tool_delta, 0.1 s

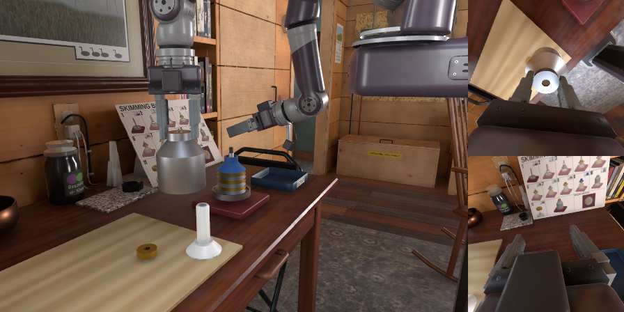R 21 138 915, -79 37 49, 52 0 85, 94. L -105 97 606, 0 100 0, 100 0 -6, 49. Base. Camera 1103, 0 23 97, 100 1 0

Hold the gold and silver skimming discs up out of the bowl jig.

R493450488500500500500 L449482523501499500489 B500500500
